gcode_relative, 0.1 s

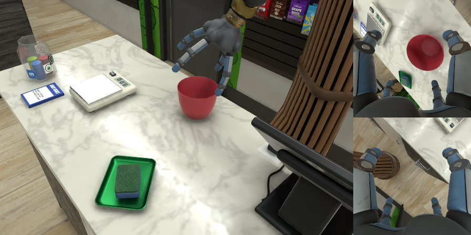R 600 -66 339, 1 33 -94, 68 -70 -23, 195, tips 0 -110 179, 109 0 179, 0 109 179, -109 0 179. L 522 431 194, 50 -1 -87, -63 -68 -36, 195, tips 0 110 179, 110 0 179, 0 -110 179, -110 0 179. Camera 538 1262 668, 6 -77 -64, -100 -7 0

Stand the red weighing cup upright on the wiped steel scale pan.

T2 G91 G1 X0.2 Y0.3 Z-5.3
